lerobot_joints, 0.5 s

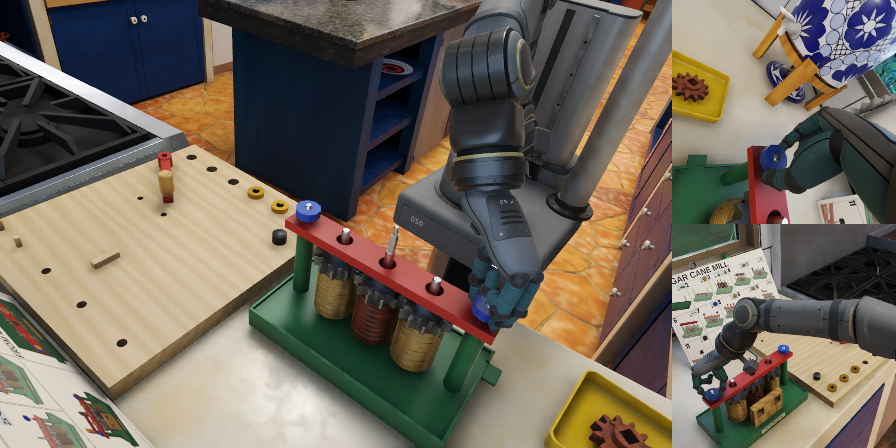R joints 1 16 20 90 23 48 -50, 504 204 161, 0 0 -100, 57 82 0, 14, tips 12 20 105, 13 56 105, 5 38 59. Torso joints 532. Base. Camera 846 267 471, -63 -48 -61, -67 74 11
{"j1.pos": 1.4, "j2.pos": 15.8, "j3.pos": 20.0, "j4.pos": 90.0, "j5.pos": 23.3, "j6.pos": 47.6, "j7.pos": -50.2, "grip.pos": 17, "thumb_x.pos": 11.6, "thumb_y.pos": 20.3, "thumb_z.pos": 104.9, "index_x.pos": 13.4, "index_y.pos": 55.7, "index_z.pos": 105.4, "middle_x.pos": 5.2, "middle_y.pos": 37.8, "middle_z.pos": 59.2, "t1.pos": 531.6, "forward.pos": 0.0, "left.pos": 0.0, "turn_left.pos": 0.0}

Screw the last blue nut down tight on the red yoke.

{"j1.pos": 1.3, "j2.pos": 15.7, "j3.pos": 20.0, "j4.pos": 90.1, "j5.pos": 23.2, "j6.pos": 47.7, "j7.pos": -50.1, "grip.pos": 27, "thumb_x.pos": 7.6, "thumb_y.pos": 16.1, "thumb_z.pos": 104.4, "index_x.pos": 18.2, "index_y.pos": 59.8, "index_z.pos": 105.0, "middle_x.pos": 5.1, "middle_y.pos": 37.7, "middle_z.pos": 58.8, "t1.pos": 531.6, "forward.pos": -0.1, "left.pos": 0.0, "turn_left.pos": 0.0}
